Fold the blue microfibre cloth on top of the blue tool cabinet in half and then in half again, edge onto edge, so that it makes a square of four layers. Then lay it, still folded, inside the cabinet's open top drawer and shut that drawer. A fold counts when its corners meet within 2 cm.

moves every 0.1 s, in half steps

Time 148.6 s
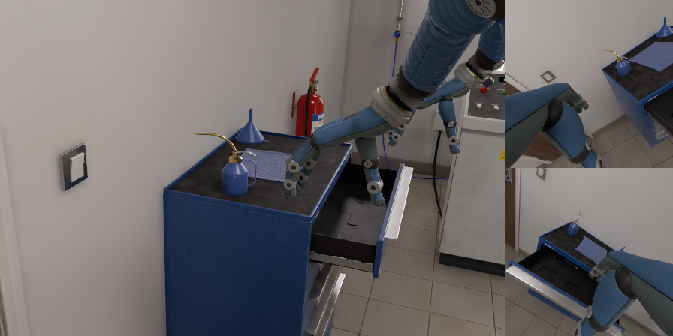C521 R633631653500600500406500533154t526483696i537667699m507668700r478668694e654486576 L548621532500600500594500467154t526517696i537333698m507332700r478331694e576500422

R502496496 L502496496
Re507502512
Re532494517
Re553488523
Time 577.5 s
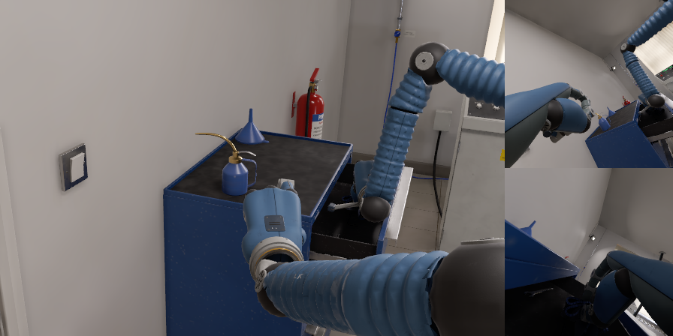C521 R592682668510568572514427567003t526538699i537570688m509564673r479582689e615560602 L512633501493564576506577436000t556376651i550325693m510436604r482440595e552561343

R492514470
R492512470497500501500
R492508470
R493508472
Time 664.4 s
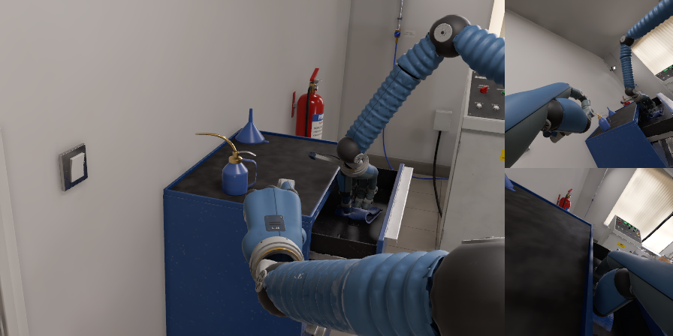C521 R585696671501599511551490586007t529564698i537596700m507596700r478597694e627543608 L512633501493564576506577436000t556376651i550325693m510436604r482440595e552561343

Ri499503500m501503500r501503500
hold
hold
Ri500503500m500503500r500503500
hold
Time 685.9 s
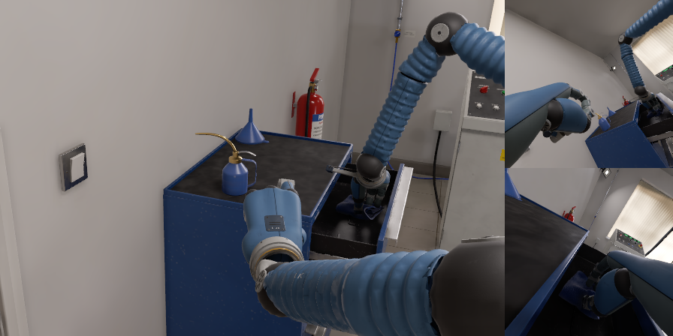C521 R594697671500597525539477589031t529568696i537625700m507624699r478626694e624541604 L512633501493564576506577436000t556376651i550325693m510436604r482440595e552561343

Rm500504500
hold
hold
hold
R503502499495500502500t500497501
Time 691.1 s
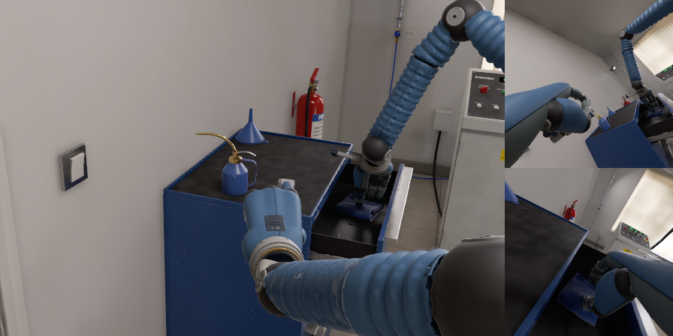C521 R594690671494599516540488591055t529567695i537648700m507647700r478648694e634532609 L512633501493564576506577436000t556376651i550325693m510436604r482440595e552561343

hold
R502492496
R502488496
R502488496503500499500
hold
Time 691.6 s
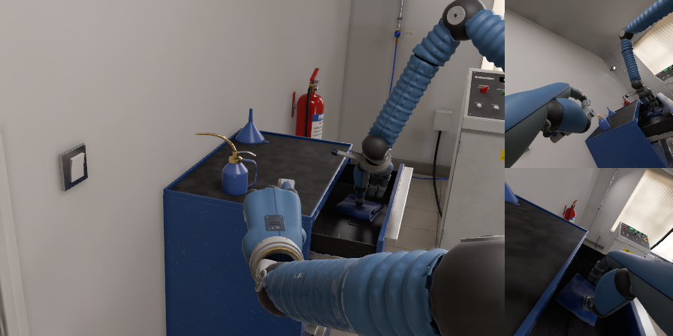C521 R594689670495599516540488591055t529567695i537648700m507647700r478648694e634532609 L512633501493564576506577436000t556376651i550325693m510436604r482440595e552561343

hold
hold
hold
Rt501495501
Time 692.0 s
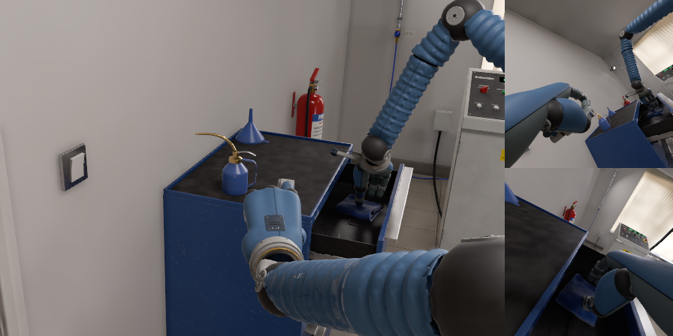C521 R594689670495598517540487591055t529567695i537648700m507647700r478648694e633532608 L512633501493564576506577436000t556376651i550325693m510436604r482440595e552561343

hold
Rt500495501
Rt499495501
Rt499495501
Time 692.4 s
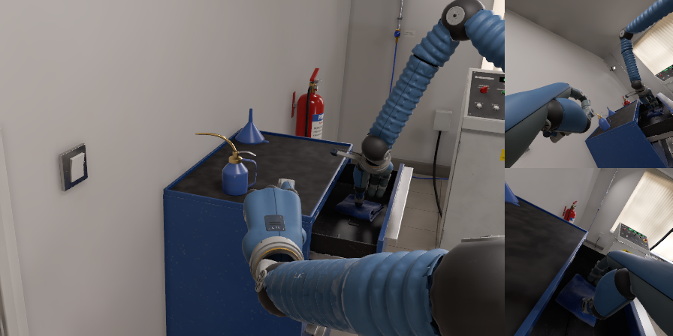C521 R594689670495598517540487591062t529560697i537648700m507647700r478648694e633532608 L512633501493564576506577436000t556376651i550325693m510436604r482440595e552561343

Rt499495500
Rt499495500
Rt499495500
Rt499495500
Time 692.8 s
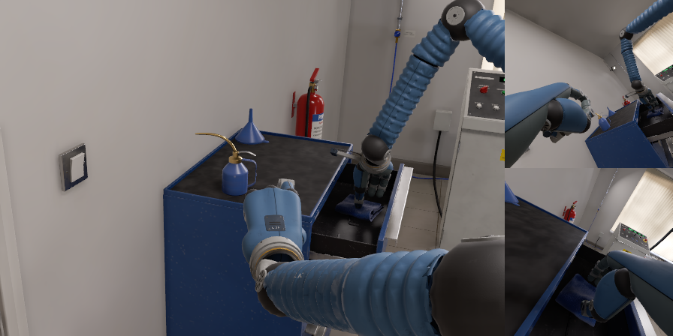C521 R594689670495598517540487591068t528554697i537648700m507647700r478648694e633532608 L512633501493564576506577436000t556376651i550325693m510436604r482440595e552561343

Rt499495500
Rt499495500
Rt499495500
Rt499495500
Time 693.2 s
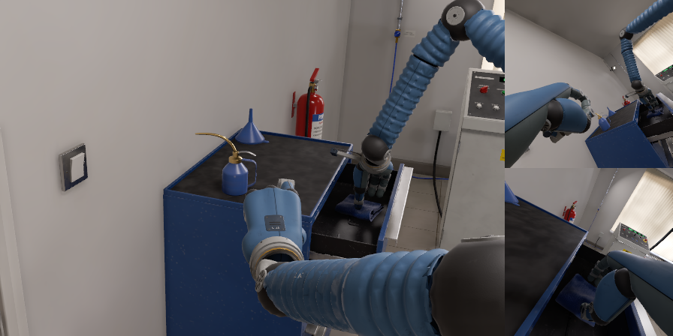C521 R594689670495598517540487591074t527547697i537648700m507647700r478648694e633532608 L512633501493564576506577436000t556376651i550325693m510436604r482440595e552561343

Rt499495500i500494501m500494500r499494500
Rt499495501m499494500
Rt499496500i501494500m499494499r499494500
Ri500494500m500494499r500494500
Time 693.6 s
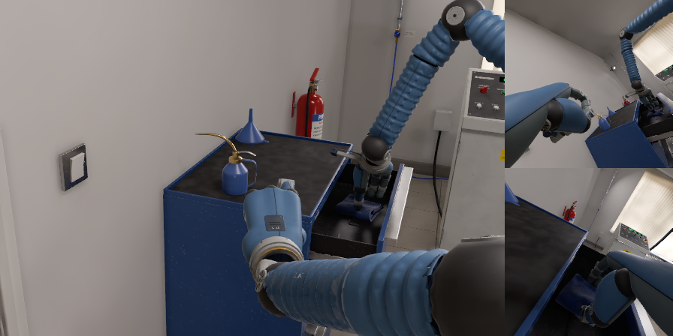C521 R594689670495598517540487590073t526542698i537641700m506641699r477641694e633532608 L512633501493564576506577436000t556376651i550325693m510436604r482440595e552561343

Ri500494501m500495500r500494500
Ri500494500m500496500r500494500
Ri500494500m500496500r500494500
Ri500494500m500496500r500494500
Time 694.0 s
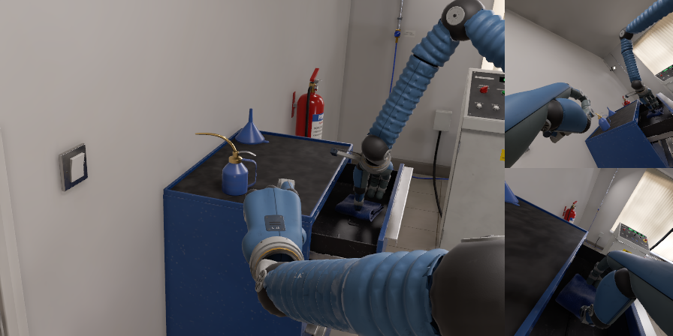C521 R594689670495598517540487591067t526541697i537633701m507635699r477633694e633532608 L512633501493564576506577436000t556376651i550325693m510436604r482440595e552561343

Ri500494500m500496500r500494500
Ri500494499m500496500r500494500
Rm500496500r500495500
Ri500496499m500496500r501496500
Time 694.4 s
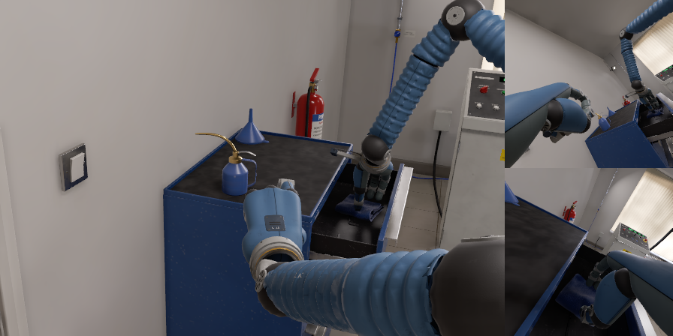C521 R594689670495598517540487590061t526541697i537626700m507630699r478626694e633532608 L512633501493564576506577436000t556376651i550325693m510436604r482440595e552561343

Rm500496500
Rm500496500
R501494498499500502500m500496500
R497494505495504502500
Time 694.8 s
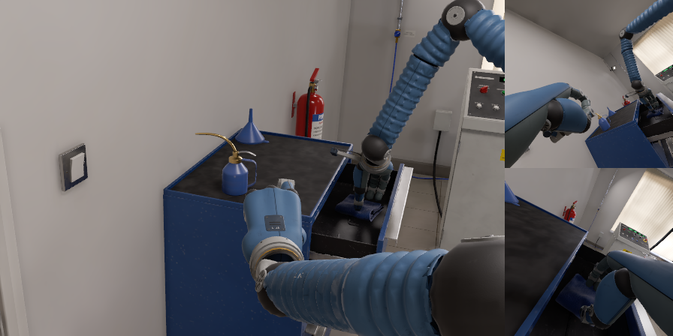C521 R594689670495599516541487591058t526541697i537624699m507625699r478625694e634532608 L512633501493564576506577436000t556376651i550325693m510436604r482440595e552561343

R491494515489510504500
R481494526482516505500
R476494533477520507500t500499500
R477494531477518507500
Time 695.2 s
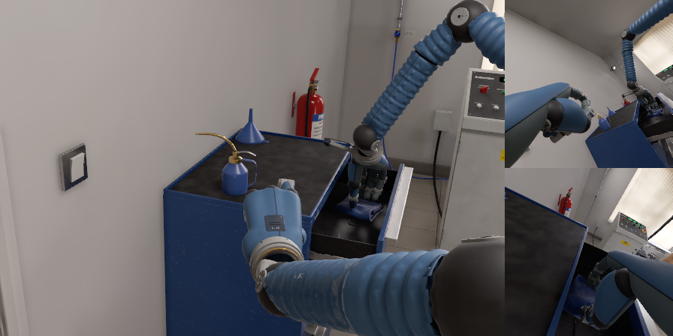C521 R591689675493600506550498587058t526541697i537624699m507624699r478625694e638534613 L512633501493564576506577436000t556376651i550325693m510436604r482440595e552561343

R485498524481514507500
R492498512
hold
hold
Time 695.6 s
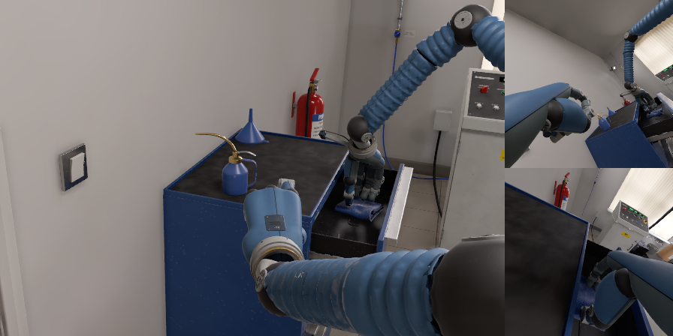C521 R589690677491600499554505584058t526540697i537624699m507624699r478625694e643537618 L512633501493564576506577436000t556376651i550325693m510436604r482440595e552561343

hold
hold
hold
hold
R502496501
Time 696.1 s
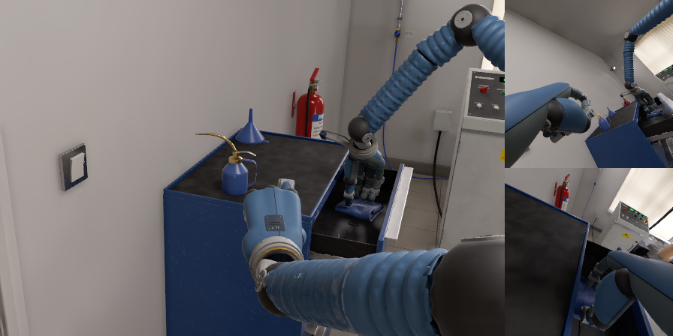C521 R589690677491600500554505584058t526540697i537624699m507624699r478625694e643537618 L512633501493564576506577436000t556376651i550325693m510436604r482440595e552561343

hold
hold
hold
R502504496
R502510496
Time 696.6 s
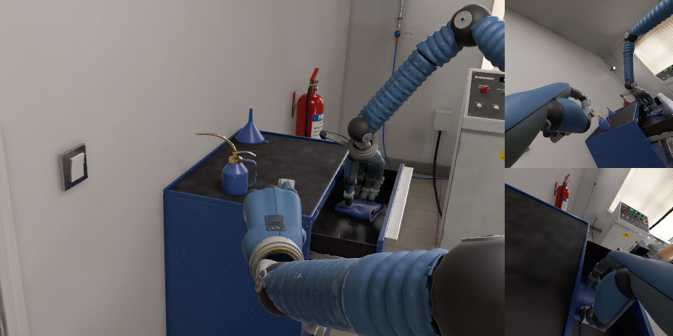C521 R589690677491600500554505584058t526540697i537624699m507624699r478625694e643537618 L512633501493564576506577436000t556376651i550325693m510436604r482440595e552561343

R502516496
R504514497
R502514496
R504514497
